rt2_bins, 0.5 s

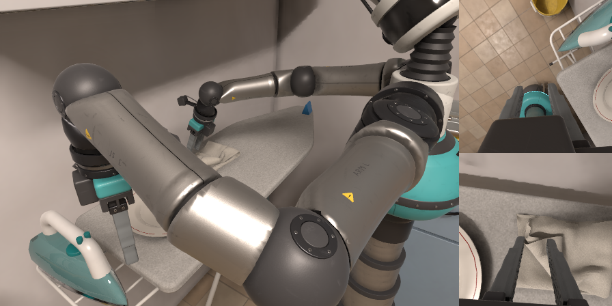R 593 6 950, 42 -2 -91, 3 -100 4, 32. L 292 472 1098, 1 0 -100, 90 -45 0, 36. Camera -26 641 1435, 52 -70 -50, -81 -58 -3

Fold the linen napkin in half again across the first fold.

0 128 87 117 135 171 141 153 128 128 128 128 128 128 141
